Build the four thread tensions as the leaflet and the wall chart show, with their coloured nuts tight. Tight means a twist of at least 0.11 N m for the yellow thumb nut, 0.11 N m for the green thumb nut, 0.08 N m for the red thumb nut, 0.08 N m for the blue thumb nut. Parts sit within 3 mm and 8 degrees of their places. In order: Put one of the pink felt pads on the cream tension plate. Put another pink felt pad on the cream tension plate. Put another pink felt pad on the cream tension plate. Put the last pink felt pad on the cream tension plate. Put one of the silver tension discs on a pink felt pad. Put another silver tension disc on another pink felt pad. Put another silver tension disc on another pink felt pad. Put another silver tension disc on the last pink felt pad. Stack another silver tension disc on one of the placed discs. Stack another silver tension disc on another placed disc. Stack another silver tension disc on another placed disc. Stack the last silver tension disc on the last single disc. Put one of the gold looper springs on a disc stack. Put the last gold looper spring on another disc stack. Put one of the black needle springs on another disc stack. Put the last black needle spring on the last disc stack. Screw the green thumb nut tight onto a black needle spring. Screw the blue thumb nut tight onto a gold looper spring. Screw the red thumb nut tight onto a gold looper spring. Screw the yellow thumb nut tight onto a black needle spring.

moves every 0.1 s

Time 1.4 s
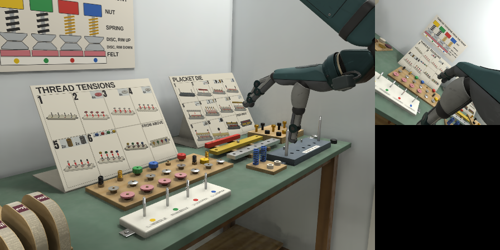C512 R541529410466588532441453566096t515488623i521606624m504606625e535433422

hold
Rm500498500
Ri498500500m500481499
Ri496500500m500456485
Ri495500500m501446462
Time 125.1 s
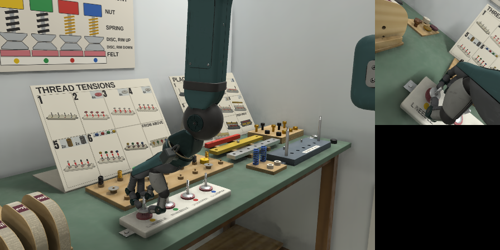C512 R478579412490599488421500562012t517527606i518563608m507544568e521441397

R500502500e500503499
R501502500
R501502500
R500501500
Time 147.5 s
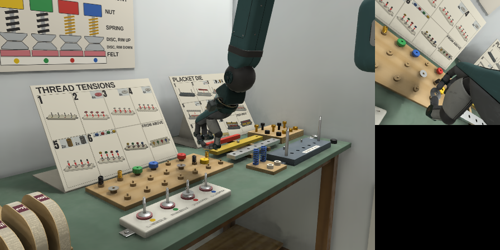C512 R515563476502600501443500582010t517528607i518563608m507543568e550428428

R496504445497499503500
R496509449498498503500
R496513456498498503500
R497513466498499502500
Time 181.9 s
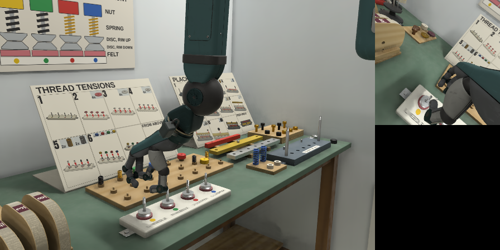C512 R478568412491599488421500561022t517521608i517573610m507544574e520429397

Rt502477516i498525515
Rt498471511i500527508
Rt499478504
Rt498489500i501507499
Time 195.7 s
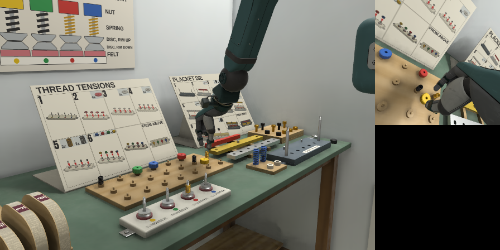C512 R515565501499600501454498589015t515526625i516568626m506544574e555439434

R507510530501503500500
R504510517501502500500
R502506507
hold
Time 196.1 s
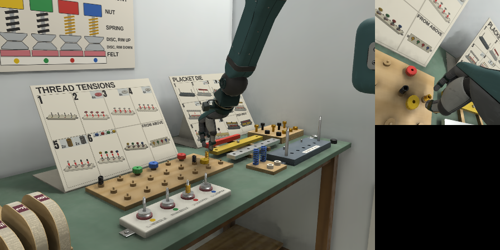C512 R517569509499600502457498590015t515526625i516568626m506544574e557446436

hold
R500500500500500500500
R500500500
hold
R500502500
R499508501
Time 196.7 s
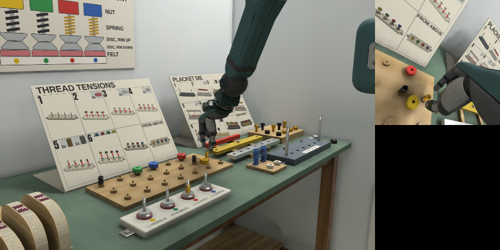C512 R517569509499600502457498590015t515526625i516568626m506544574e557447436

R499513501
R499514501
R499511501
R500509501
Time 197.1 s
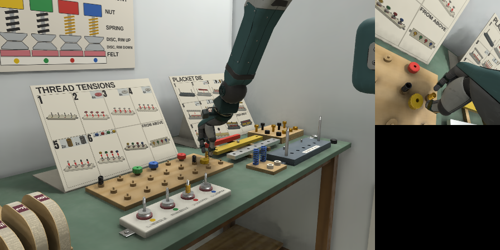C512 R517574510499600502456498590015t515526625i516568626m506544574e556452437

R500506501
R500503500
hold
hold
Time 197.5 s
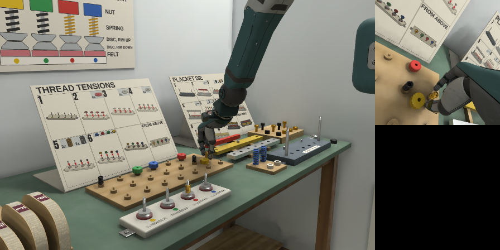C512 R517576510499600502456498590015t515526625i516568626m506544574e556453437

hold
R500499500500499499500
R501499499501498499500
hold
hold
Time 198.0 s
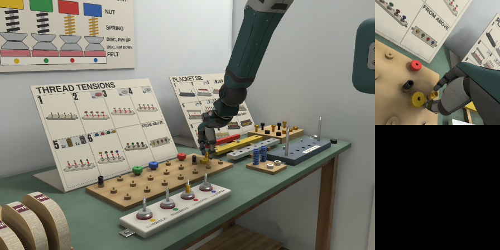C512 R517576510500600503455498589015t515526625i516568626m506544574e556453437

hold
hold
R500499500
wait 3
Rt500506500i500493500
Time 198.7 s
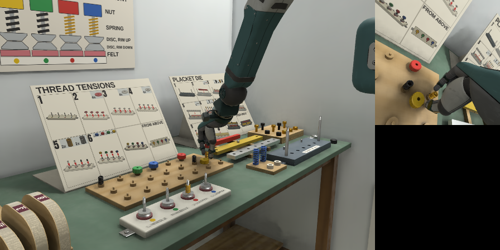C512 R517575510500600503455498589014t516526625i516568626m506544574e556453437

hold
Rt500506500i500493500
Rt499505500i500493500
Rt499505500i500493500
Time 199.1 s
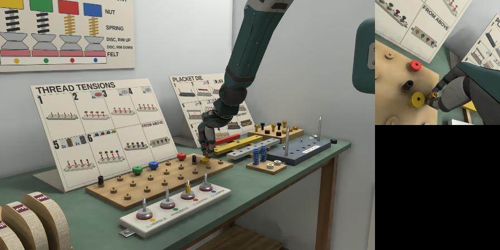C512 R517576510500600503455498589004t515533625i516560626m506544574e556453437

Rt500506499i501492499
Rt501503499i501495498
Rt501506498i501493497m500500498
Rm500500497
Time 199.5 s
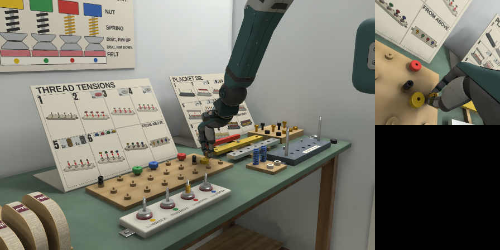C512 R517576510500600503455498589001t515534625i516556626m506544573e556453437

Rm500500497
Rm500500497
hold
Rm500500497
R500498500
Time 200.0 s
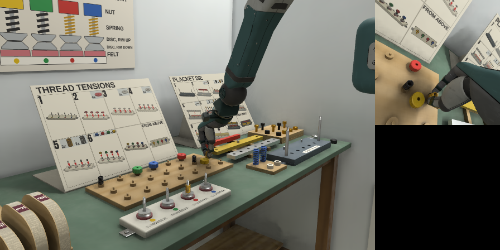C512 R517576510500600503455498589001t515534625i516556626m506544569e556453437

R500494500m500500497
R500488498
R499483493
R498482481499498500500
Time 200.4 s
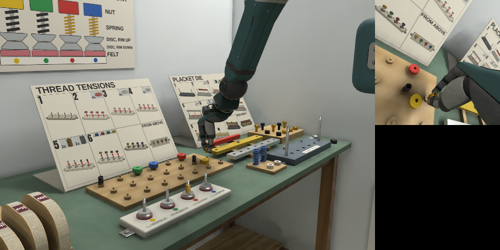C512 R517570508500600503455497589001t515534625i516556626m506544567e556448437

R497486466499497500500
R497489454499496500500
R497491447499495500500
R496492444499495500500
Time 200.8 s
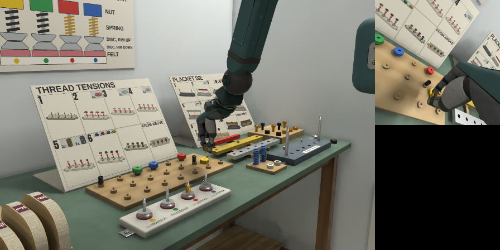C512 R515565488500600502449498586001t515534625i516556626m506544567e553435431

R497494443499494500500
R497496443499494500500
R497497444499493500500
R497499447500493500500
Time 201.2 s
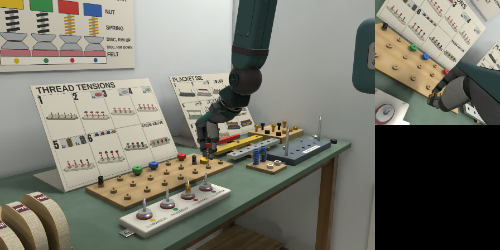C512 R514563464499600502441498581001t515534625i516556626m506544567e549427424

R497501450500493500500
R496502458499494500500
R495502468499495500500
R496502480
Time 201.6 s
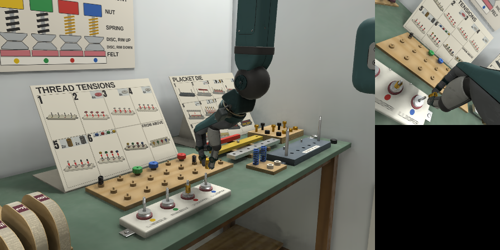C512 R513564448499600502434498575001t515534625i516556626m506544567e544425419

R498502491
hold
R499500499500500500500
hold
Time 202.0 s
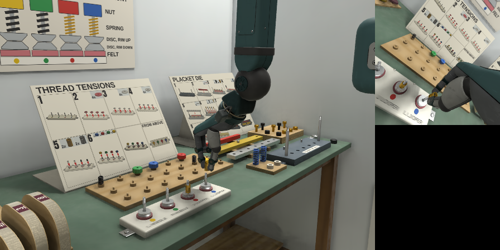C512 R512564447498600501434498575001t515534625i516556626m506544567e543425418

hold
hold
R500500501
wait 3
R500501500
hold
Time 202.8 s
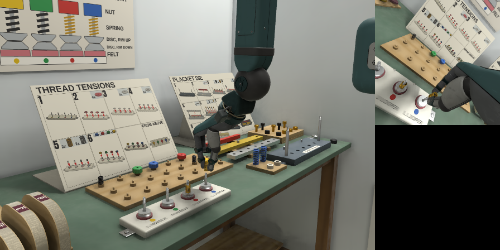C512 R512564447498600501434498575001t515534625i516556626m506544567e543425418

hold
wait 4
R499500501500501500500
R499501502499502501500
hold
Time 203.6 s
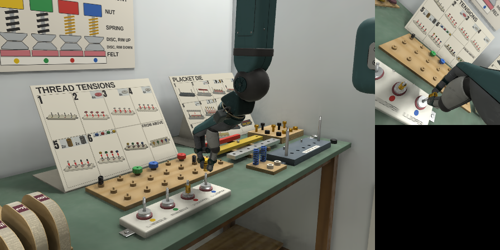C512 R512565447498600501435498576001t515534625i516556626m506544567e543425419

hold
hold
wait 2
Rt501507498i501495499
hold
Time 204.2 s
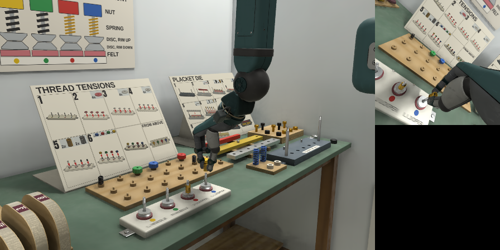C512 R512565447498600501435498576001t515535625i516557626m506544567e543425419

hold
hold
R500499499501498499500
R500499498501497498500
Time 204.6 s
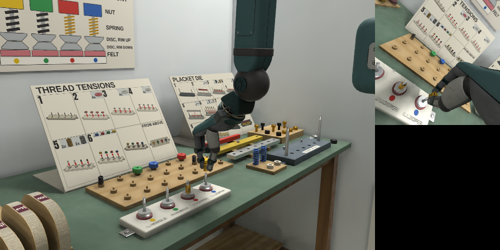C512 R512564447498600501434498575001t515535624i516557626m506544566e543425418

R500500499501498499500
hold
hold
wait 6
R500501500e501501499
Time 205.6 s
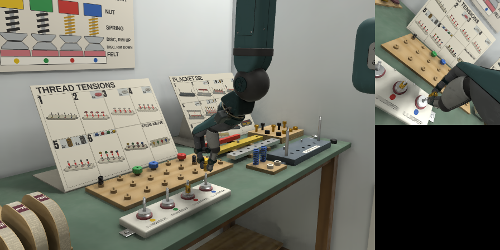C512 R512565447499600502433498574001t515535624i516557626m506544566e542425418

R500502500
R501502500
R501502500
R500504500e500504500
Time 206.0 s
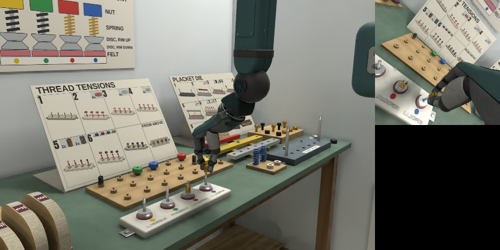C512 R512566447499600502433498574001t515535624i516557626m506544566e542426418

R500504500e500505499
R500504500e501504499
R500504500
R500505500e500505500
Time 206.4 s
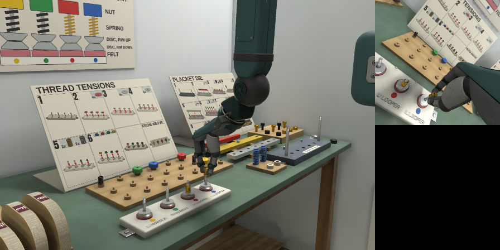C512 R512567447499600502433498574001t515535624i516557626m506544566e543428418

R500505500e500505500
R500505500e500505500
R500505500e500505500
R500505500e500505500
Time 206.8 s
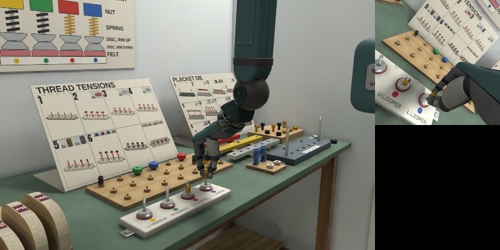C512 R512570447499600502433498574001t515535624i516557626m506544566e543430418

R500504500e500504500
R500504500e500504500
R500504500e500504500
R500504500e500504500
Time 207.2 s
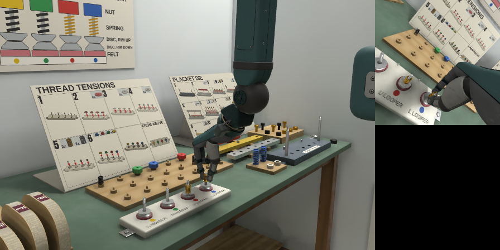C512 R512572447499600502433498574001t515535624i516557626m506544566e543432418

R500503500e500503500
R500503500e500503500
R500502500
hold
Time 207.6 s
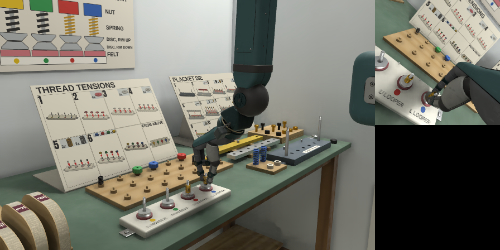C512 R512573447499600502433498574001t515535624i516557626m506544566e543433418

R501501500
hold
R500500500
hold
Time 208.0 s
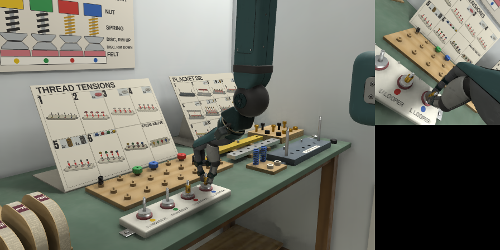C512 R512573447499600502433498574001t515535624i516557626m506544566e543434418

hold
Rt501505499
Rt500502499i500498499
Rt500499500i500501500
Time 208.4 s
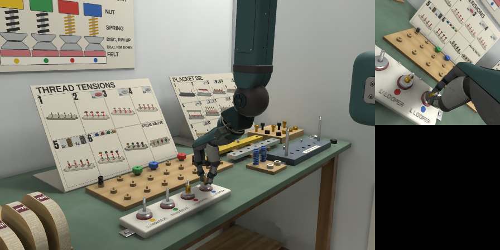C512 R512573447499600502433498574001t515535625i516557626m506544566e542434418

R500499499t500497500i500503500
R500491499t500496500i500505500
R500482502t500490500i499511499m500500502
R499479514500502500500t500494500i499508499m500498504
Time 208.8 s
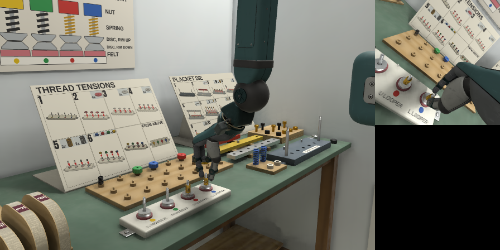C512 R512569447499600502433498574009t515529625i516563626m506544567e544430417

R498482528500504500500m500498504
R495488540500505500500i500501500m500499504
R494493546499506500500
R494498549499506500500i500499500
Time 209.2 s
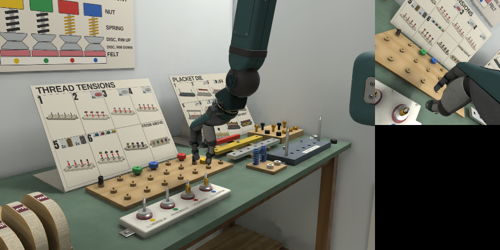C512 R510564462499600501439498579014t515526624i515568625m506542572e548428419

R495500550500505500500m500501502
R495502551501505500500
R496504551501505500500
R495506548501504501500m500501501
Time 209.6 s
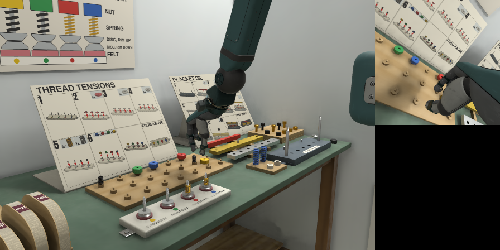C512 R508565484499600501445499584014t515526624i515567625m506543574e551435426

R496508543501504501500
R498511531
R499512519501502500500
R500508509
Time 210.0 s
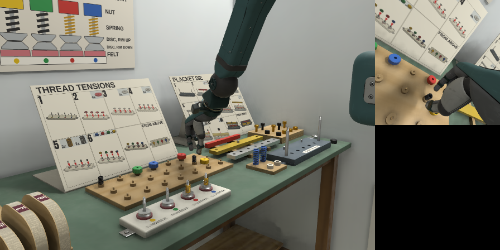C512 R507569498499600501449498586015t515526624i515567625m506544574e551445431

hold
R501500500500500500500
hold
R500500500
